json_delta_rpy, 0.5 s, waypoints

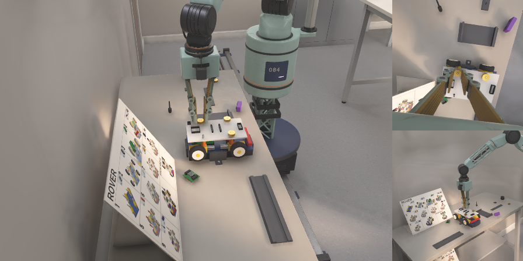R 815 -483 124, 0 0 -100, -2 100 0, 24. Base. Camera 1847 -574 798, -81 6 -58, 9 100 -3

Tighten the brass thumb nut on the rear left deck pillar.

{"arm": {"rotation": {"roll": 0.0, "pitch": 0.0, "yaw": -3.0}, "grip": 0.22}}
